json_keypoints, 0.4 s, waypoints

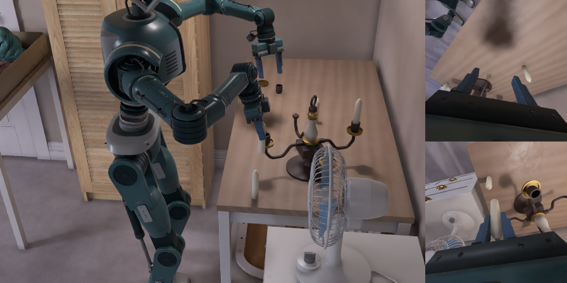R 418 -209 1061, 26 -1 -96, 5 100 0, 21. L 451 254 1043, 13 -22 -97, 85 53 0, 72. Base. Camera 398 -1610 1940, -8 84 -54, 100 7 -3
{"right": {"points": [386.7, -207.2, 1177.1, 417.2, -229.3, 1061.3, 419.3, -188.2, 1061.3]}, "left": {"points": [435.2, 280.8, 1158.9, 490.2, 278.6, 1042.7, 412.1, 229.8, 1043.2]}, "base": [0.0, 0.0, 0.000]}

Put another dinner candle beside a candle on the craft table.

{"right": {"points": [316.3, -208.7, 1152.1, 346.1, -228.8, 1036.0, 347.5, -190.6, 1036.0]}, "left": {"points": [435.2, 281.0, 1158.2, 490.2, 278.8, 1042.0, 412.1, 230.0, 1042.5]}, "base": [0.1, 0.1, 0.000]}
